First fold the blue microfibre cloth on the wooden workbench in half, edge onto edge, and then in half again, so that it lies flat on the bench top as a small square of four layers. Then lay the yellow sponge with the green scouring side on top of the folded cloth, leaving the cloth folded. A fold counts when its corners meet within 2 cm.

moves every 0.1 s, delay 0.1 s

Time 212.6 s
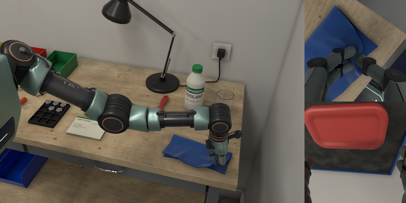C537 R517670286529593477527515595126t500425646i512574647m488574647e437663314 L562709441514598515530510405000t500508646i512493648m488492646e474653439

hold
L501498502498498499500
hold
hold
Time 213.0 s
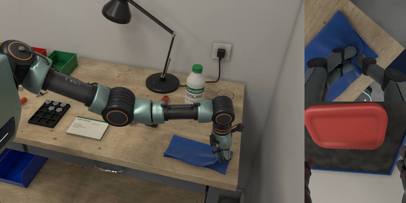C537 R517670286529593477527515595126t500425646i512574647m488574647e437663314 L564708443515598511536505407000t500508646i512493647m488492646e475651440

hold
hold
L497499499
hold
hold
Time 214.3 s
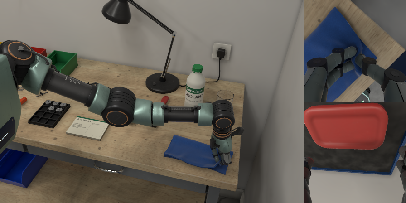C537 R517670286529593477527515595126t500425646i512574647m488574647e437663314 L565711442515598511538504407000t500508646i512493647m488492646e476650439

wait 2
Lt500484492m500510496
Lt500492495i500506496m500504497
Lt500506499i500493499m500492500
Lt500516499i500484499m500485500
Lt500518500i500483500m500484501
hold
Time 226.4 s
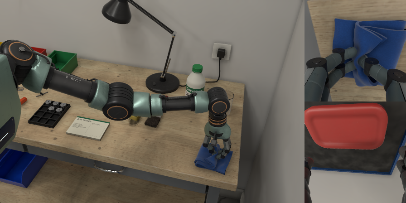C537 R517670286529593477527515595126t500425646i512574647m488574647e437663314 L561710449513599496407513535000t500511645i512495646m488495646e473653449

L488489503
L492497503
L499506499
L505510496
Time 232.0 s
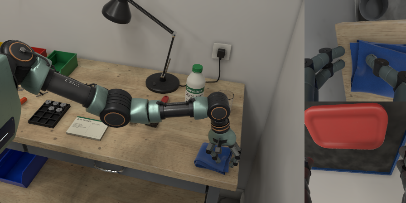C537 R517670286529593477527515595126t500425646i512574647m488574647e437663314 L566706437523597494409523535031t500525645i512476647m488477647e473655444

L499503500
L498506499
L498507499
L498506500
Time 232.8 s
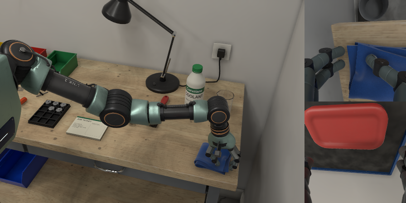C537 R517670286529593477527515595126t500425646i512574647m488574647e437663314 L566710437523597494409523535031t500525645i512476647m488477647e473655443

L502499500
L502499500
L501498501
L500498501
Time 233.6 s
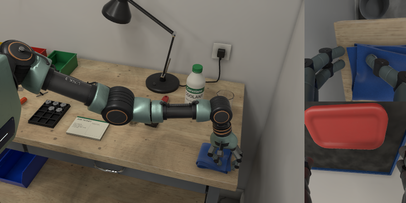C537 R517670286529593477527515595126t500425646i512574647m488574647e437663314 L568711438523597494409523535031t500525645i512476647m488477647e475652442

L498488500500499500500
L497479501499496500500
L496481501497485501500
L495490500496475502500
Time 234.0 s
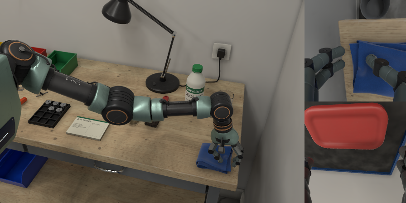C537 R517670286529593477527515595126t500425646i512574647m488574647e437663314 L568705438523597494406523526031t500525645i512476647m488477647e474652443

L495495499495469502500
L495497499494468501500
L495499499494467500500
L495500500494468500500
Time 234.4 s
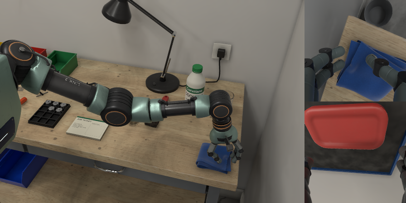C537 R517670286529593477527515595126t500425646i512574647m488574647e437663314 L566704438523597497404522480031t500525645i512476647m488477647e473654443

L495500499494468500500
L495500499494468500500
L496500499494468500500
L496500500494468500500
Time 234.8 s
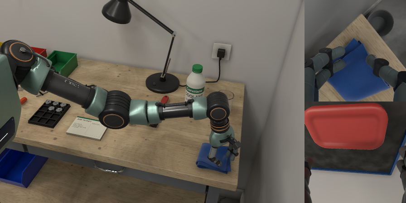C537 R517670286529593477527515595126t500425646i512574647m488574647e437663314 L565705437524597500427518434031t500525645i512476647m488477647e472657443

L496501500493467499500
L496501499493468499500
L496500499494468499500
L496499499494470499500
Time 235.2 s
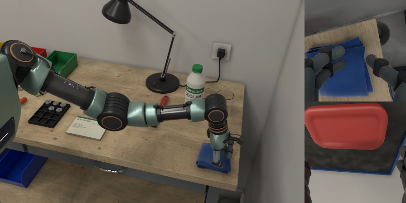C537 R517670286529593477527515595126t500425646i512574647m488574647e437663314 L564706437524597502459512409031t500525645i512476647m488477647e471658442

L496499500496481499500
hold
L498499500500499500500
L499499500
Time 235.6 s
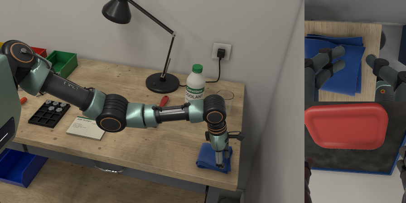C537 R517670286529593477527515595126t500425646i512574647m488574647e437663314 L564706437525597502476509403031t500525645i512476647m488477647e470659442

hold
L498500500
L498504501
L499509502
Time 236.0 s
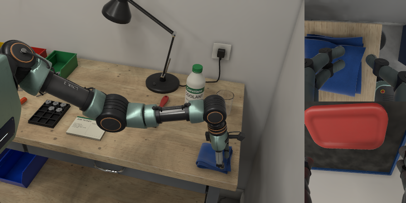C537 R517670286529593477527515595126t500425646i512574647m488574647e437663314 L564707438525597502476509403031t500525645i512476647m488477647e470660442

L500512502
L500511501
L499506500
hold
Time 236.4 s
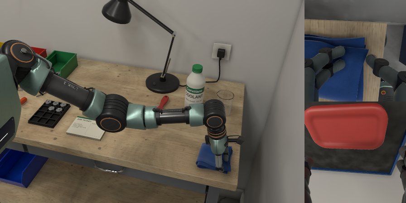C537 R517670286529593477527515595126t500425646i512574647m488574647e437663314 L564711438525597502476509403031t500525645i512476647m488477647e470660442

hold
hold
L499499501501502500500t500495500i500506500m500506500
L499499502501503500500
L499499503501505500500i500506500
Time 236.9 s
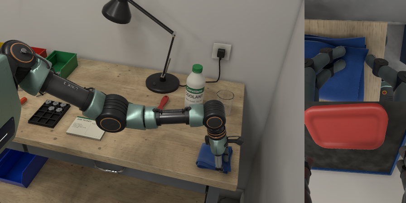C537 R517670286529593477527515595126t500425646i512574647m488574647e437663314 L564711439525597503473510404023t500521645i512481647m488481647e470659442

L498498503501505500500t500495500i500506500m500506500
L498498503502506500500i500506500m500506500
L499499503502507500500t500495500i500506500m500506500
L499499503502508500500t500495500i500506499m500506499
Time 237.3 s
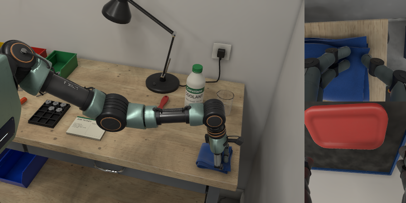C537 R517670286529593477527515595126t500425646i512574647m488574647e437663314 L564711440525597503465512407013t500517645i512487647m488486647e470659443

L498498502502509500500t500495500i500506499m500506499
L498498502503511500500t500495500i500506500m500506500
L498499502504512500500t500495500
L498499502503512500500t500495500i500505500m500505500
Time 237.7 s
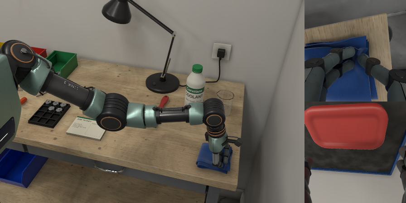C537 R517670286529593477527515595126t500425646i512574647m488574647e437663314 L564711441525597503451515414002t500511646i512493647m488492647e470660444

L498499501502510501500t500495500i500506500m500506500
L498499501502506500500t500494500m500506500
L499498500501502500500t500495499i500506499m500506499
L498499499t500491496i500507497m500506497
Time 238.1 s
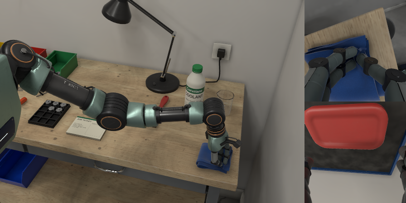C537 R517670286529593477527515595126t500425646i512574647m488574647e437663314 L564712441525597503443517420000t500510647i512495648m488495648e470660444

Lt500486494i500511495m500511495
Lt500482491i500514493m500513493
Lm500513494
hold
L499496500t500483492
L499493501
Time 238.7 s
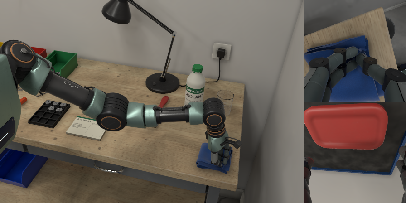C537 R517670286529593477527515595126t500425646i512574647m488574647e437663314 L564711441524597503443517419000t500510647i512496648m488496647e470659444

L500491502
L500492503500499500500
L502493503499498500500
L503496503499497500500
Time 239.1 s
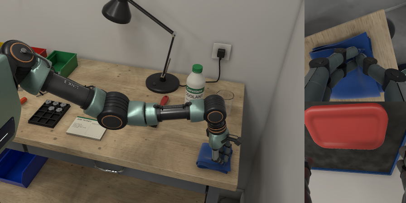C537 R517670286529593477527515595126t500425646i512574647m488574647e437663314 L565708442524597503445516418000t500509647i512496648m488497647e471658444

L503497503
L502498503500498499500
L501499502500498499500
hold
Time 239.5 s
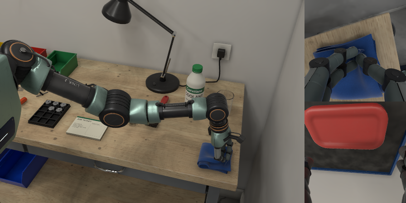C537 R517670286529593477527515595126t500425646i512574647m488574647e437663314 L566708443525597503447516417000t500509647i512496648m488497647e472656444

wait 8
Li500513494
Lt500488494i500508496m500507496
Lt500501497i500495498m500494498
Lt500513498i500483499m500482499
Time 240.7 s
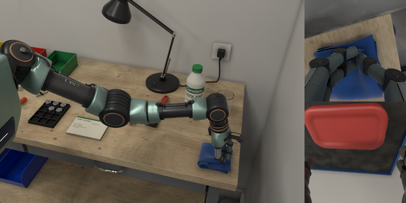C537 R517670286529593477527515595126t500425646i512574647m488574647e437663314 L567708443525597503447516417000t500509647i512496647m488496647e472656444

Lt500516499i500481499m500480500
Lt500514501i500483501m500482501
Li500492500m500492500
Lt500502500
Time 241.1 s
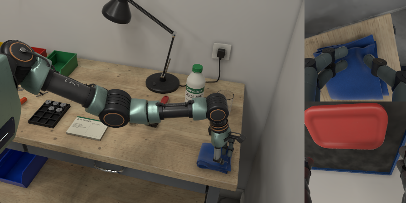C537 R517670286529593477527515595126t500425646i512574647m488574647e437663314 L567708443525597503447516417030t500524645i512477647m488477646e472656444

hold
L498498499
L498497498
L497497497
L497497497
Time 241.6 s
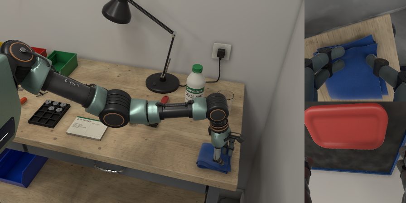C537 R517670286529593477527515595126t500425646i512574647m488574647e437663314 L566708443525597503447516417032t500525645i512476646m488476646e472656444

L497497497
L498497498
L498495498
L498493498
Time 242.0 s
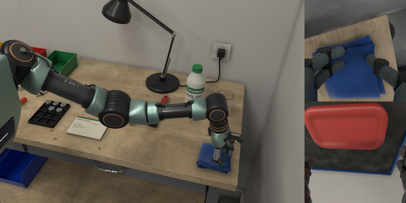C537 R517670286529593477527515595126t500425646i512574647m488574647e437663314 L566707442525597503447516417032t500525645i512476646m488476646e472657444

L498489498499497500500
L498486499498493500500
L498485500497489500500
L497486501497487500500
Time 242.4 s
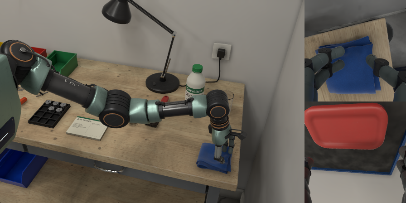C537 R517670286529593477527515595126t500425646i512574647m488574647e437663314 L566702442525597503457514411032t500525645i512476646m488476646e472656444

L497490501498490500500
hold
L498498500
hold
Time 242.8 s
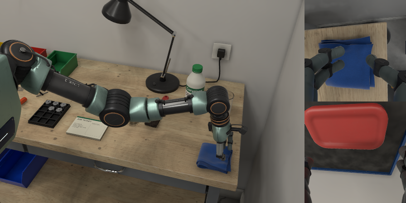C537 R517670286529593477527515595126t500425646i512574647m488574647e437663314 L566700442524597503463512408032t500525645i512476646m488476646e472656444

Lt500503500i500497500m500498500
L487498501t500511500i500489500m500489500
L471497504500500501500t500519500i500481500m500481500
L456497507500500502500t500523500i500477500m500476500
L449496510500500503500
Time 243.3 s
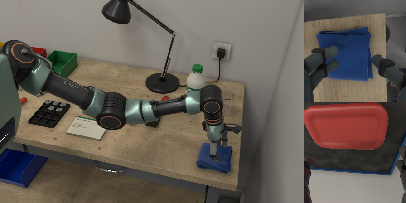C537 R517670286529593477527515595126t500425646i512574647m488574647e437663314 L556700443523597503463512408066t500542646i512459647m488459647e465664449

L447496512500501504500m500490500
L447496513501501505500
L448496514500501505500
L448495516499501505500
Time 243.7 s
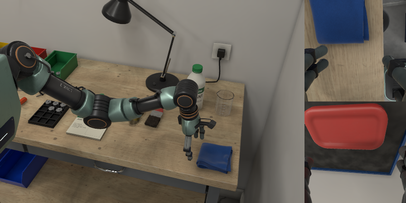C537 R517670286529593477527515595126t500425646i512574647m488574647e437663314 L534698448519598504461511409084t500551645i512450646m488450647e452673462

L449494519498501506500
L449493522496502507500
L451492525496502509500
L453491527498502511500
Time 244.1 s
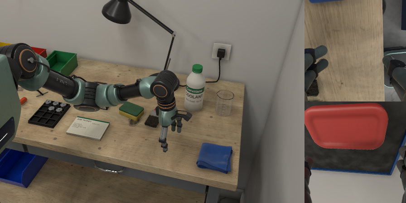C537 R517670286529593477527515595126t500425646i512574647m488574647e438663314 L514696456510599500458504409084t500551645i512450646m488450647e439667485

L458492530500502513500
L461493534501502514500
L466495539502502515500
L470497544502502515500
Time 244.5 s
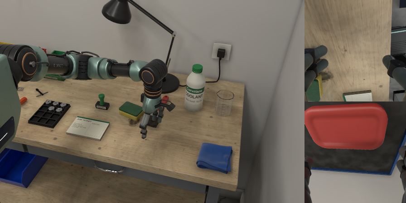C537 R517670286529593477527515595126t500425646i512574647m488574647e438662314 L496694472488599502455496411084t500551645i512450646m488450647e432647505

L475500547502502517500
L478501549502502518500
L481503548503503517500
L482504549505503514500
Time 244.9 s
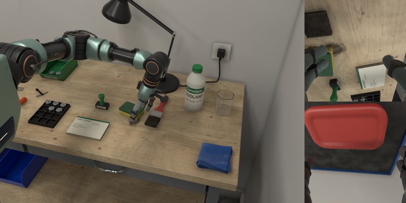C537 R517670286529593477527515595126t500425646i512574647m488574647e438662314 L487695492465594506453488412084t500551645i512450646m488450647e430635510

L481504549505503512500
L480503549506502510500
L481503544505502508500
L484502537503502507500
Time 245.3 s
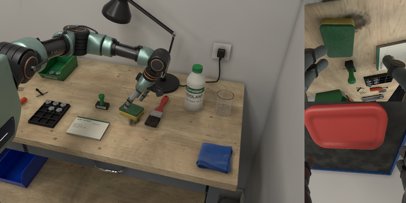C537 R517670286529593477527515595126t500425646i512574647m488574647e438663314 L479697512453587512453487413084t500551645i512450646m488450647e429630512

L489500524
L494499509
hold
L497498499500500500500
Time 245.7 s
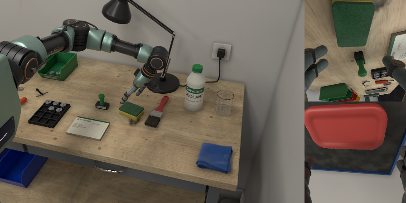C537 R517670286529593477527515595126t500425646i512574647m488574647e438663314 L478697516451586513452486413084t500551645i512450646m488450647e429627513

hold
L498499499
L499506498503500498500
L500516497507501495500
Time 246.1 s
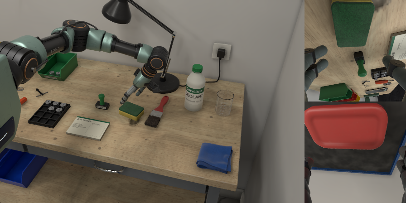C537 R517670286529593477527515595126t500425646i512574647m488574647e438663314 L478698516452586514452487413084t500551645i512450646m488450647e429628512

L501525496508502494500
L501529496507502494500
L500527496504501496500
L499522498
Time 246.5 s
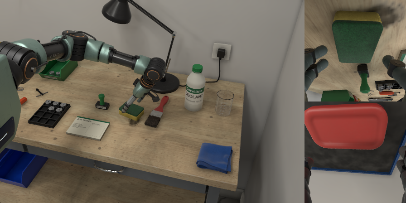C537 R517670286529593477527515595126t500425646i512574647m488574647e438662314 L479710515458588523450499413084t500551645i512450646m488450647e426640510

L498513499
hold
hold
hold
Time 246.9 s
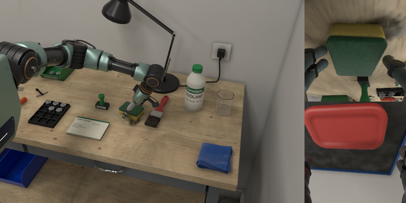C537 R517670286529593477527515595126t500425646i512574647m488574647e438662314 L479713515458588523450499413084t500551645i512450646m488450647e426644508

Lt500492500i500506500m500506500
Lt500486500i500512500m500512500
Li500512500m500512500
Lt500493500i500512500m500512500
Lt500497500i500505500m500505500
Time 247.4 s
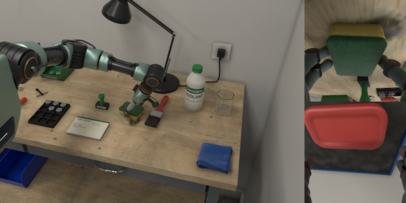C537 R517670286529593477527515595126t500425646i512574647m488574647e438663314 L479713515458588523450499413062t500539645i512460646m488460647e426644508

Lt500496500i500505500m500505500
Li500505500m500505500
Lt500495500
Lt500495500i500505500
Lt500498500i500501500m500501500
Lt500486497i500511498m500511498
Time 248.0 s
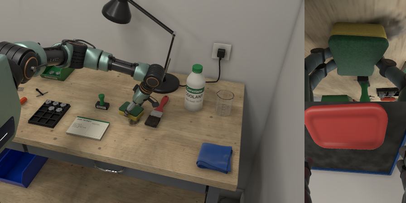C537 R517670286529593477527515595126t500425646i512574647m488574647e438662314 L479713515458588523450499413054t500537646i512465647m488466647e426644508

Lt500475493i500519495m500519495
Lt500473492i500522495m500522495
Lt500480494i500517496m500517496
Lt500490498i500511499m500510499
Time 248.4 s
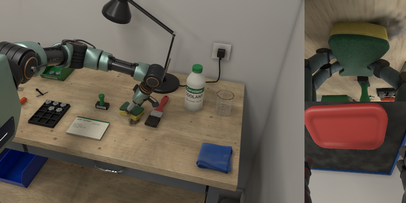C537 R517670286529593477527515595126t500425646i512574647m488574647e438662314 L479713515458588523450499413027t500522643i512476645m488478645e426644508

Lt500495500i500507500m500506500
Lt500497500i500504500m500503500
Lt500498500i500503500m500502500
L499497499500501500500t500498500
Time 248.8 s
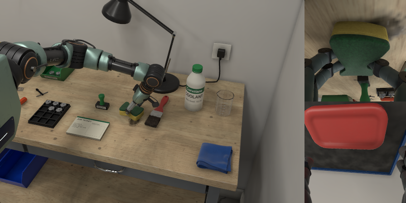C537 R517670286529593477527515595126t500425646i512574647m488574647e438662314 L479713515458588523450499413033t500526645i512475647m488477646e426644508

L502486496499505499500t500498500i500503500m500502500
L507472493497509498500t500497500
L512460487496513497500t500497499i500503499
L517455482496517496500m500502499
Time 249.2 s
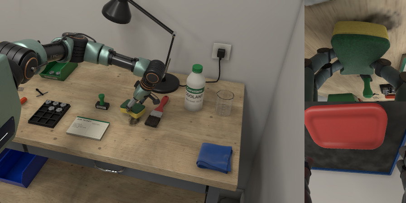C537 R517670286529593477527515595126t500425646i512574647m488574647e438663314 L484702511465590526438498422039t500530646i512473647m488475647e427633512

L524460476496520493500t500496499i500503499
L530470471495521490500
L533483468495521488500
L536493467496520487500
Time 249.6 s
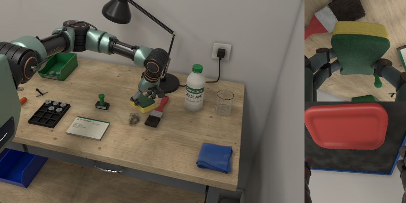C537 R517670286529593477527515595126t500425646i512574647m488574647e438663314 L495692501483595528419503441041t500531646i512472647m488473647e430631511

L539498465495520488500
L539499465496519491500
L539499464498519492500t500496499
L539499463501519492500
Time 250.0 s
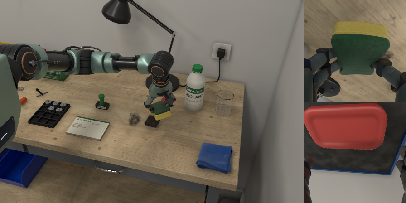C537 R517670286529593477527515595126t500425646i512574647m488574647e438662314 L513691487504597524407513465041t500531646i512472647m488473647e437654498

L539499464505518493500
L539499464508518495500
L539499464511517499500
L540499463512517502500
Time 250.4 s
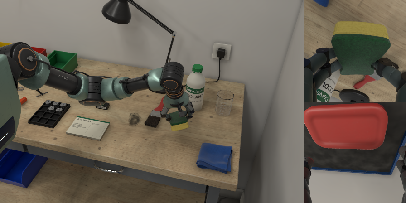C537 R517670286529593477527515595126t500425646i512574647m488574647e438663314 L533691471517593531402519494042t500532646i512472647m488473647e450669472

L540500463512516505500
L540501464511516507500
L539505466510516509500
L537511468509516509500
